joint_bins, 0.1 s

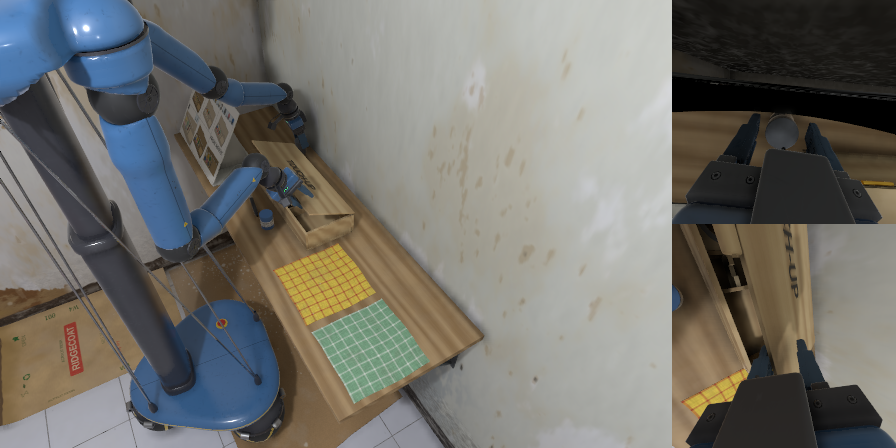R joints -41 -7 101 -22 -64 -51, 434 4 955, 60 7 -80, 79 10 60, 36. L joints 26 33 34 7 -54 -28, 578 439 859, 25 1 -97, 3 -100 0, 66. Torso joints 845. Base. Camera 117 -1011 1900, 27 65 -71, 92 -39 -1

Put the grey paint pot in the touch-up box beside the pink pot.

128 128 128 128 128 128 97 128 128 127 128 128 128 69 128 128 128 128
